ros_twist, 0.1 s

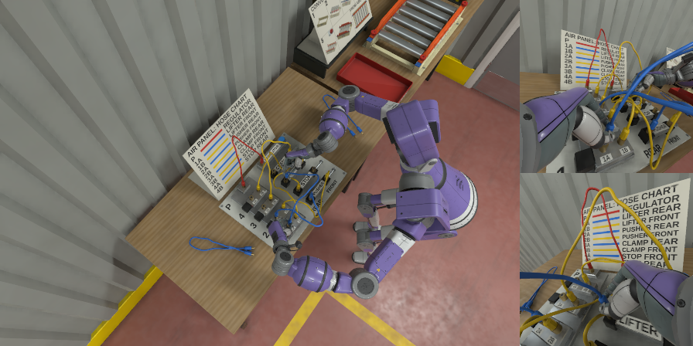R 555 12 930, 22 68 -70, 93 -37 -7, 2, tips 13 36 124, 16 61 126, 6 45 63, -10 44 56. L 527 228 932, -42 -61 -67, -79 61 -5, 3, tips 15 -34 124, 16 -58 126, 7 -46 62, -10 -44 56. Base. Camera 544 693 2370, 8 -42 -90, -99 -14 -2

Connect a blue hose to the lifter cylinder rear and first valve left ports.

right_twist: {linear: {x: 0.004, y: -0.001, z: -0.006}, angular: {x: 0.24, y: 0.02, z: -0.04}}
right_gripper: {position: 0.000}
right_thumb: {thumb_x: 0.000, thumb_y: 0.000, thumb_z: 0.000}
right_index: {index_x: 0.001, index_y: -0.018, index_z: -0.011}
right_middle: {middle_x: 0.000, middle_y: 0.000, middle_z: 0.000}
right_ring: {ring_x: 0.000, ring_y: 0.000, ring_z: 0.000}
left_twist: {linear: {x: 0.000, y: 0.000, z: 0.000}, angular: {x: 0.00, y: 0.00, z: 0.00}}
left_gripper: {position: 0.000}
left_thumb: {thumb_x: 0.000, thumb_y: 0.000, thumb_z: 0.000}
left_index: {index_x: 0.000, index_y: 0.000, index_z: 0.000}
left_middle: {middle_x: 0.000, middle_y: 0.000, middle_z: 0.000}
left_ring: {ring_x: 0.000, ring_y: 0.000, ring_z: 0.000}
cmd_vel: {linear: {x: 0.000, y: 0.000}, angular: {z: 0.00}}
